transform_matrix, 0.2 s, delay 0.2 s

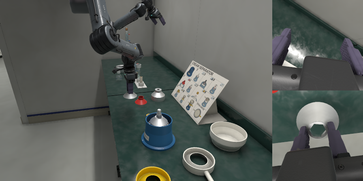R 203 -221 156, 0 0 -100, 3 -100 0, 36. L 574 334 501, 61 25 -75, 40 -92 2, 94. Base. Camera 18 -1290 642, 19 89 -41, 98 -21 -2
right matrix: 0.999 0.033 0.001 0.203 0.033 -0.999 -0.003 -0.221 0.001 0.003 -1.000 0.156; gripper: 0.036
left matrix: 0.687 0.396 0.610 0.574 0.309 -0.918 0.249 0.334 0.658 0.018 -0.753 0.501; gripper: 0.094
base: 0.000 0.000 0.000

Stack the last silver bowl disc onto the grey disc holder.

right matrix: 1.000 0.012 0.003 0.220 0.012 -1.000 -0.002 -0.275 0.003 0.002 -1.000 0.176; gripper: 0.034
left matrix: 0.687 0.397 0.609 0.574 0.309 -0.918 0.249 0.334 0.658 0.017 -0.753 0.501
